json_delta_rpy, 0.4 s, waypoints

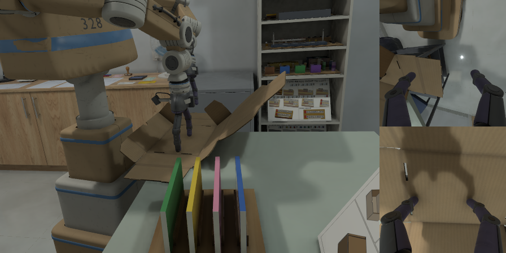R 337 -27 818, 0 1 -100, -8 100 1, 100, tips 0 -59 146, 0 58 147. L 244 307 845, 14 -31 -94, -6 95 -32, 115, tips 0 66 146, 0 -65 147. Base. Camera 683 -842 1169, -35 88 -33, 94 34 -7

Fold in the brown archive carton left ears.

{"right": {"position": {"x": -1.9, "y": -1.4, "z": -10.3}, "rotation": {"roll": -0.8, "pitch": -0.1, "yaw": -0.1}, "grip": 0.85, "thumb": {"thumb_x": 0.0, "thumb_y": -1.1, "thumb_z": 0.5}, "index": {"index_x": 0.0, "index_y": 6.5, "index_z": -0.2}}, "left": {"position": {"x": -30.3, "y": 67.0, "z": -39.1}, "rotation": {"roll": 0.2, "pitch": -9.7, "yaw": 3.5}, "grip": 1.00, "thumb": {"thumb_x": 0.0, "thumb_y": 7.8, "thumb_z": -0.2}, "index": {"index_x": 0.0, "index_y": -8.4, "index_z": -0.6}}, "base": {"forward": -0.1, "left": -0.1, "turn_left": 0.0}}
